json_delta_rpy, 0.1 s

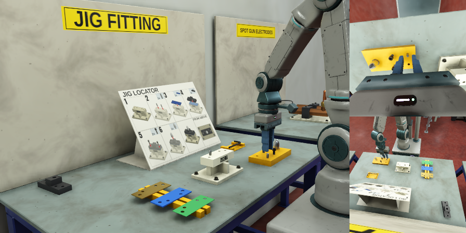R 343 -126 60, 0 0 -100, -2 100 0, 22. Camera -159 858 376, 68 -71 -18, -73 -69 -4

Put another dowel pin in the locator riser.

{"arm": {"position": {"x": 0.0, "y": -0.1, "z": -3.6}}}
